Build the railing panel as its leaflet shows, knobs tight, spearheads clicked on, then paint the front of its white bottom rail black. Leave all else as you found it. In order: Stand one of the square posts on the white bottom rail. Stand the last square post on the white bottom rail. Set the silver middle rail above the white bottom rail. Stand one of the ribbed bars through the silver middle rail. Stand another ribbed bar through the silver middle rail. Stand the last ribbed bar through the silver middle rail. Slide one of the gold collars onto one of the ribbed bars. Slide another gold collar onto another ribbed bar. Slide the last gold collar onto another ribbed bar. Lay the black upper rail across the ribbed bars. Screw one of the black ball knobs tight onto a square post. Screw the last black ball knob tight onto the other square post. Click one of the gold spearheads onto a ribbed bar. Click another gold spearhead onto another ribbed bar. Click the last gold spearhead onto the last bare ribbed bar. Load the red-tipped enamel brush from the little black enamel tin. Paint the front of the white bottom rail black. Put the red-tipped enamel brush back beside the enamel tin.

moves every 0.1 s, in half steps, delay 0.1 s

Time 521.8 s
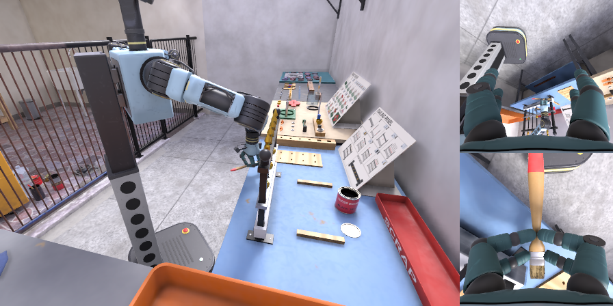C529 R521645480496600498455500589001t519492607i519509607m481518608r481483608e515554414 L425579601520592467585500553112t518566631i519434631m481434631r481566631e351518577

hold
hold
hold
R509500495501500498500
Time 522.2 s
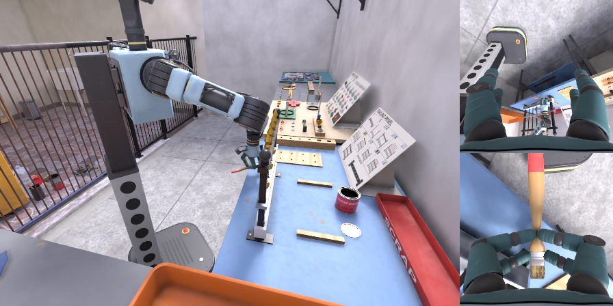C529 R522646480496600498455500590001t519492607i519509607m481518608r481483608e515555414 L425579601520592467585500553112t518566631i519434631m481434631r481566631e350518577

R517502493i500486489m500482485r500518484
R522502491
R520502492501500498500
R514500493
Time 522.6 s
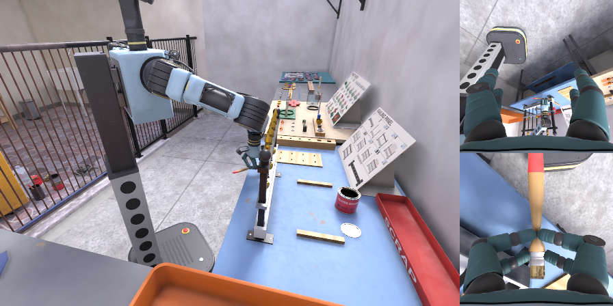C529 R524646479497600498455500590001t519492607i519509607m481518608r481484608e515555414 L425579601520592468585500553112t518566631i519434631m481434631r481566631e350518577

R507500495
R503498488
R501500483
R498500477
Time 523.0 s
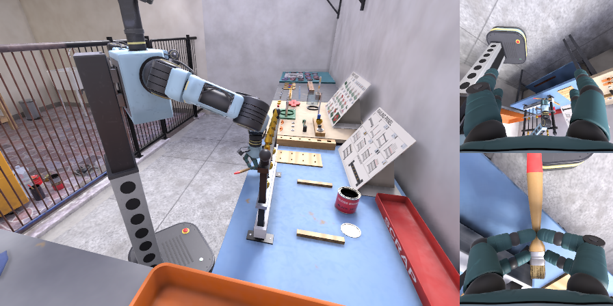C529 R525647478497600498455500589001t519492607i519509607m481518608r481484607e515555413 L424579601520592468585500553112t518566631i519434631m481434631r481566631e351518577

R498500472m500483486r500514489
R496500471
R496500471
R499500479t500510491m500484488r500515487
